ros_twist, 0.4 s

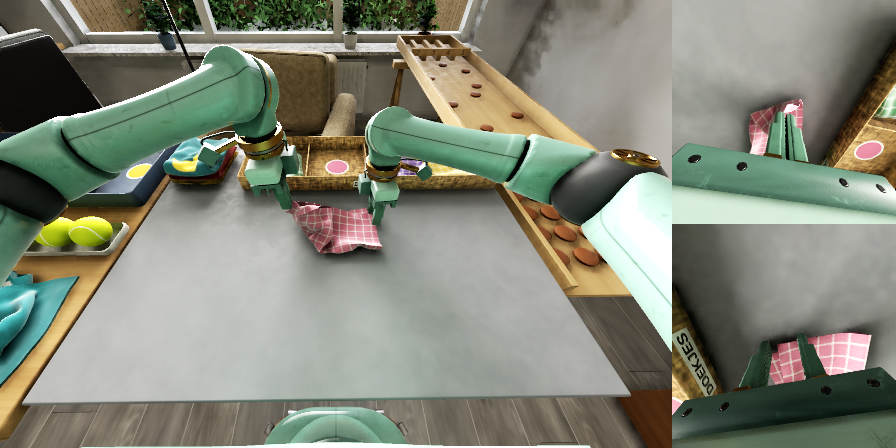R 580 -96 786, -4 -1 -100, -99 -11 5, 34. L 531 100 881, 0 -10 -100, 100 1 0, 1. Base. Head 0 52. Camera 216 0 1206, 62 0 -78, 0 -100 0

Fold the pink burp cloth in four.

right_twist: {linear: {x: 0.001, y: 0.000, z: -0.010}, angular: {x: 0.00, y: 0.00, z: 0.00}}
right_gripper: {position: 0.034}
left_twist: {linear: {x: 0.000, y: 0.000, z: 0.000}, angular: {x: 0.00, y: 0.00, z: 0.00}}
left_gripper: {position: 0.002}
cmd_vel: {linear: {x: 0.000, y: 0.000}, angular: {z: 0.000}}
head: {pan: 0.00, tilt: 0.00}
